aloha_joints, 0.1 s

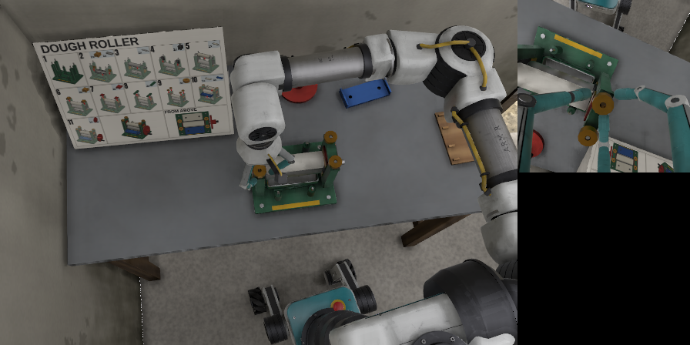R joints 90 11 -87 96 -92 93 -168, 414 110 177, 0 0 -100, 29 96 -1, 34, tips 0 -26 199, 20 11 199, -18 11 199. Torso joints 376. Base. Camera 93 207 1179, 30 -9 -95, -29 -96 0
[1.566, 0.192, -1.524, 1.670, -1.599, 1.621, -2.936, 0.19, 0.000, -0.026, 0.199, 0.020, 0.011, 0.199, -0.018, 0.011, 0.199, 0.376, 0.000, 0.000, 0.000]

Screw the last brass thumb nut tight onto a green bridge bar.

[1.563, 0.195, -1.523, 1.671, -1.600, 1.620, -2.790, 0.12, 0.000, -0.018, 0.197, 0.010, 0.006, 0.196, -0.008, 0.005, 0.196, 0.376, 0.000, 0.000, 0.000]
